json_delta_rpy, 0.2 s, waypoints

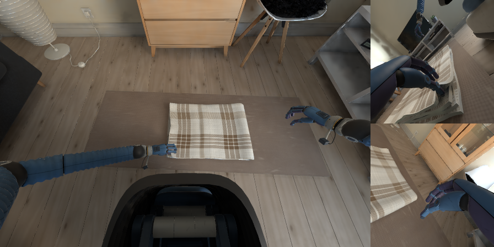R 578 -579 353, 24 11 -97, 88 41 26, 27, tips 15 21 144, 23 63 142, 6 63 142, -11 63 138. L 472 87 73, 10 -55 -83, -15 81 -56, 31, tips 15 -18 144, 23 -63 142, 6 -64 143, -11 -65 138. Camera 276 -3 981, 42 -1 -91, -1 -100 0

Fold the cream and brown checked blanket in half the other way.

{"right": {"position": {"x": 0.2, "y": 0.1, "z": 0.0}, "thumb": {"thumb_x": -0.1, "thumb_y": 0.1, "thumb_z": 0.0}, "index": {"index_x": 0.1, "index_y": 0.1, "index_z": 0.4}, "middle": {"middle_x": -0.1, "middle_y": 0.0, "middle_z": 0.0}}, "left": {"position": {"x": 1.1, "y": 0.6, "z": -2.5}, "rotation": {"roll": 8.6, "pitch": 1.3, "yaw": 1.6}, "grip": 0.18, "thumb": {"thumb_x": 0.0, "thumb_y": -4.9, "thumb_z": 0.0}, "index": {"index_x": 0.0, "index_y": 6.0, "index_z": 0.0}, "middle": {"middle_x": 0.0, "middle_y": 6.0, "middle_z": 0.0}, "ring": {"ring_x": 0.0, "ring_y": 5.0, "ring_z": 0.0}}}
